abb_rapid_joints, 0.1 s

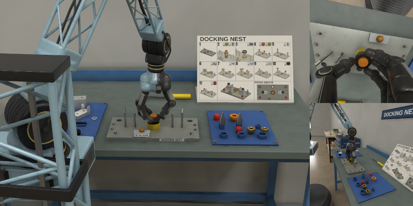R joints 49 26 24 122 -14 36 -118, 536 -250 67, 1 4 -100, -20 98 3, 42, tips 0 -29 175, 30 18 176, 0 37 179, -30 18 175. Torso joints 478. Base. Camera -911 -462 750, 91 13 -40, 14 -99 -1
MoveAbsJ [48.6,25.7,23.5,121.6,-13.6,35.6,-117.6], vmax, fine, tool0;
g_MoveTo 42.4;
Set_thumb [0.0,-28.8,175.2];
Set_index [30.3,18.3,175.8];
Set_middle [0.0,36.9,179.2];
Set_ring [-30.3,17.8,175.5];
Set_torso [478.3];
Set_base [0.0,0.0,0.0];

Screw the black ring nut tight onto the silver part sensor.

MoveAbsJ [48.4,26.2,23.3,121.6,-13.9,35.1,-117.3], vmax, fine, tool0;
g_MoveTo 27.4;
Set_thumb [0.0,-9.4,168.9];
Set_index [30.3,14.8,174.8];
Set_middle [0.0,10.3,172.2];
Set_ring [-30.3,14.9,174.6];
Set_base [-0.2,0.0,0.0];
